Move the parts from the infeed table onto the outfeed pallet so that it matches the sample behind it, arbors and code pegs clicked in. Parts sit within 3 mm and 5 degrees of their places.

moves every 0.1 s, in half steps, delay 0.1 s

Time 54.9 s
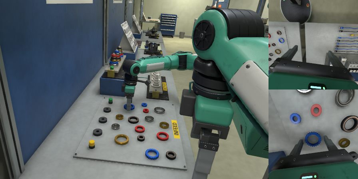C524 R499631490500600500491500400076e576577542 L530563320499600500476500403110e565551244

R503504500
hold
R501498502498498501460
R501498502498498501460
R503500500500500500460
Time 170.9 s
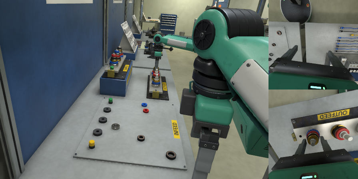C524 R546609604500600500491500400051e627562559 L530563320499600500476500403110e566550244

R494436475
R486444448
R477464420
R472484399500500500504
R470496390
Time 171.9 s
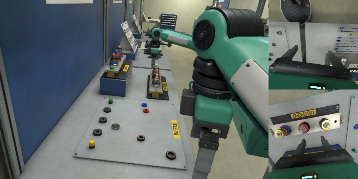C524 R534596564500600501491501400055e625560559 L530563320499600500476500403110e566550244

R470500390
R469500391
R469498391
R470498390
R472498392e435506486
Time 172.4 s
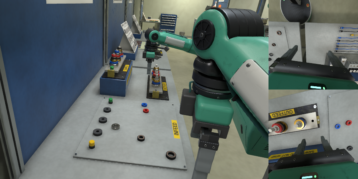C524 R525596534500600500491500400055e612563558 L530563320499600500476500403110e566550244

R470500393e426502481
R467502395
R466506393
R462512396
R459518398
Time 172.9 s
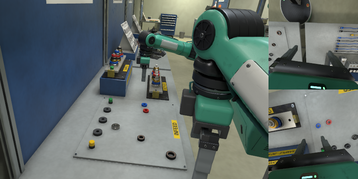C524 R516597504500600500491500400055e592565552 L530563320499600500476500403110e566550244

R457522402
R455526403e421514451
R453528403e422512446
R452530406e422512439
R452532406
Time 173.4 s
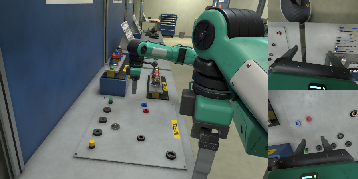C524 R503604477501600500491500400055e569569539 L530563320499600500476500403110e566550244

R452530406
R453532407
R456540411500500503500
R459552418
R469560436
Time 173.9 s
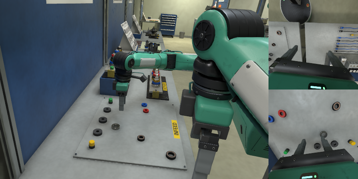C524 R489613451501600500491501400055e551574519 L530563320499600500476500403110e566550244

R481558462e483526463
R494548485e495520484
R499532498e501514494
R501518502
R503508500
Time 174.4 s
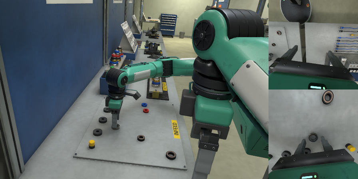C524 R484627441500600500491500400055e546580510 L530563320499600500476500403110e566550244

hold
hold
hold
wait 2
R504498505
R502498506
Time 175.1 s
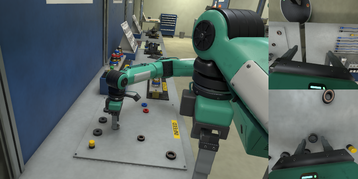C524 R484629441500600500491500400055e546580510 L530563320499600500476500403110e566550244

hold
hold
R504508502
R504518502
R503518500
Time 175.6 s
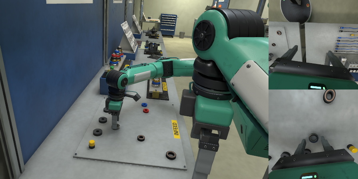C524 R484629442500600500491500400055e546581511 L530563320499600500476500403110e566550244

R503512500
hold
hold
R501498502500500500460
R501498502500500500460
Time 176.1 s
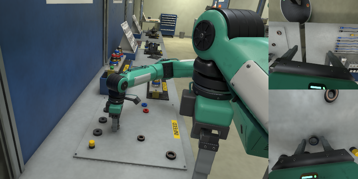C524 R484633442500600500491500400055e547582510 L530563320499600500476500403110e566550244

R503498500500500500460
R503500500500500500490
R503500500498500501490
R501500502498500501490
hold
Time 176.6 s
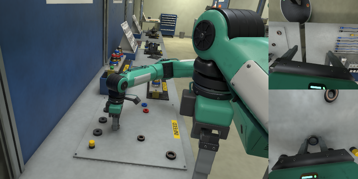C524 R484632442500600500491500400038e547582510 L530563320499600500476500403110e566550244

hold
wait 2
R503484500500500500500
R502466503
R506438511
R514418525
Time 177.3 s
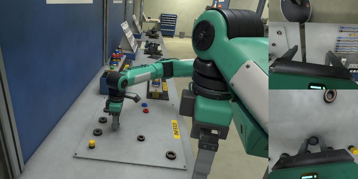C524 R484629442500600500491500400038e547581511 L530564320500600500476500403110e566550244

R524420552e519462543
R533436575e534466559
R540454590e549476569
R545468597e556482568
R546474598
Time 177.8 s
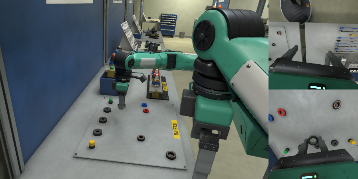C524 R491611457499600500491500400038e554572524 L530563320499600500476500403110e566550244

R544474599
R546474598
R546476598
R544476599
R544476599
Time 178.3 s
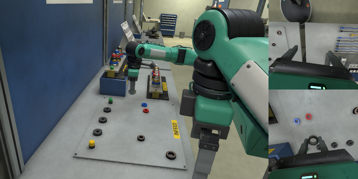C524 R503605484499600500491500400038e573569542 L530563320499600500476500403110e566550244

R543474598e577480543
R545476597
R545476597
R546478598
R544480599
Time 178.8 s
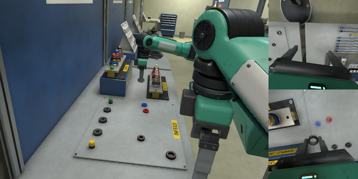C524 R515599511500600500491500400038e595565553 L530563320499600500476500403110e566550244

R544484599
R544486599502500499500
R546490598
R546494598
R544496599
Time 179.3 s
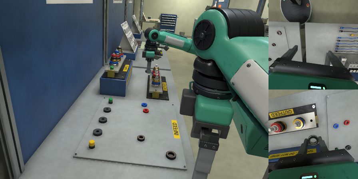C524 R525595536500600500491500400038e615562558 L530563320499600500476500403110e566550244

R545496601
R546498598
R545502597
R541504589
R533510570
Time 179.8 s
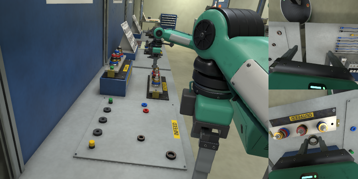C524 R539595566500600500491500400038e629560559 L530563320499600500476500403110e566550244

R522518546
R512520523
R506516508
R503508500
hold
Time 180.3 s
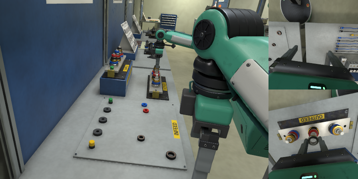C524 R544600578500600500491500400038e634560559 L530563320499600500476500403110e566550244

hold
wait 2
R502496496
R501496494
hold
hold
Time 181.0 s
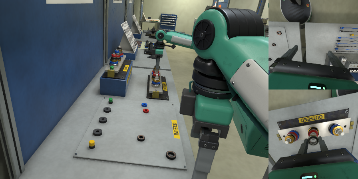C524 R544600577500600500491500400038e634560559 L530563320499600500476500403110e566550244

hold
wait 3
R502506499
R502520499
R503526500
R503522500
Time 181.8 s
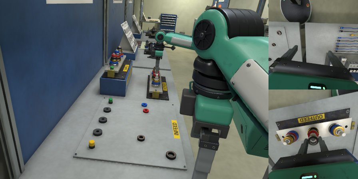C524 R544602577500600500491500400038e634561559 L530563320499600500476500403110e566550244

R502516499
R503512498
R503510498
R502510499
R502512499
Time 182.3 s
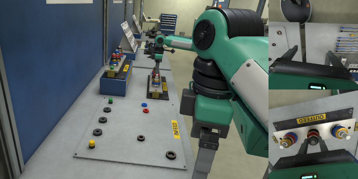C524 R544608577500600500491500400038e635561559 L530563320499600500476500403110e566550244

R502512499
R502508499
hold
hold
R502500499500500500514
hold
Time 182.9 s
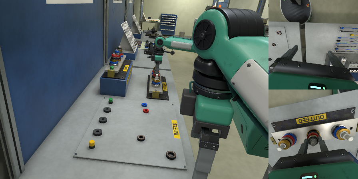C524 R544610577500600500491500400038e635561559 L530563320499600500476500403110e566550244

hold
hold
R502490499
R502476499
R502456496
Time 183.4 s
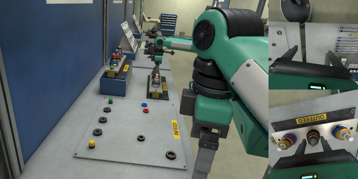C524 R544610577500600500491500400052e635561559 L530563320499600500476500403110e566550244

R501440492
R502442469
R501458434
R499476408500500500503
R500488396
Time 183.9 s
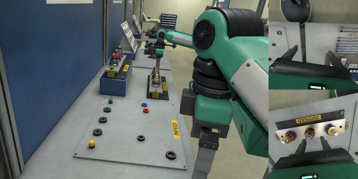C524 R544598570500600500491500400052e635560559 L530563320499600500476500403110e566550244

R500496390
R500500390
R499502388
R500504386
R501506387e463506500
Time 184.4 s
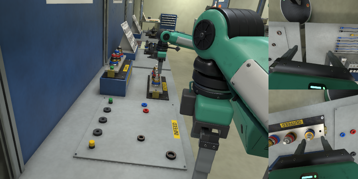C524 R543596541500600501491501400055e632561559 L530563320499600500476500403110e566550244

R499510388e454508499
R500512390e445512496
R500514390
R500514390
R500514390
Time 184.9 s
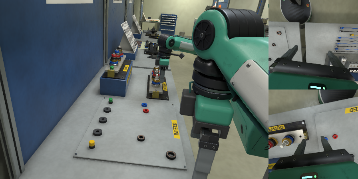C524 R543599511500600501491501400055e619564559 L530563320499600500476500403110e566550244

R500514390
R500516390
R502516392e408520471
R502514392e403514463
R500514393e401502457
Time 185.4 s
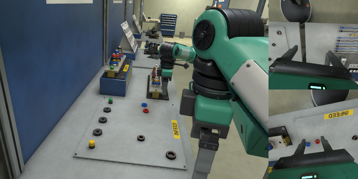C524 R542604480500600501491501400055e595570553 L530563320499600500476500403110e566550244

R500514393e400496450
R500514393e401502441
R502514392e403508433
R502514392e404488425
R500514393e409484418
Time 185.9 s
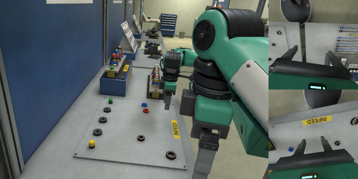C524 R542608450500600501491501400055e567571537 L530563320499600500476500403110e566550244

R500514393
R502514392
R501516394
R501518394
R502526399
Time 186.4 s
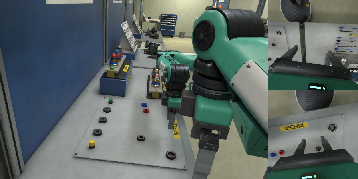C524 R541613420500600501491501400055e545571511 L530564319499600500476500403110e566550244

R502540409
R501550432
R501552462
R501542484497500502500
R502528496
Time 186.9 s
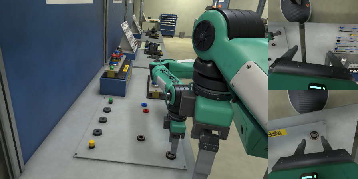C524 R541625399501600501491501400055e536579490 L530564319499600500476500403110e566550244

R503514500
R501504502
hold
hold
hold
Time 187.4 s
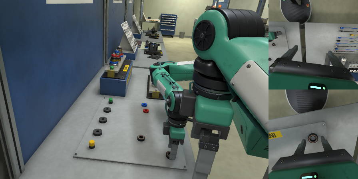C524 R541629398500600500491500400055e537581490 L530563320499600500476500403110e566550244

hold
hold
R504498505
hold
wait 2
R503510500
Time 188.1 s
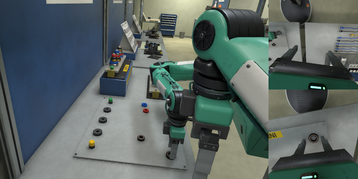C524 R541629399500600500491500400055e537581491 L530563320499600500476500403110e566550244

R503518500
R503518500
R504512502
hold
R503500500
